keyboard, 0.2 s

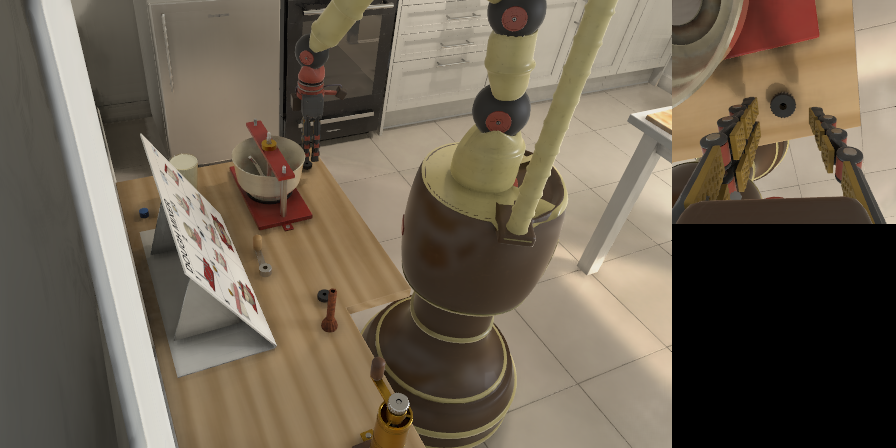R -14 848 1274, 0 100 1, -24 -1 97, 50. Base. Camera 912, 5 66 75, 100 -7 0

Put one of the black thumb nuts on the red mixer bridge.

> a1 f15 s2 k1
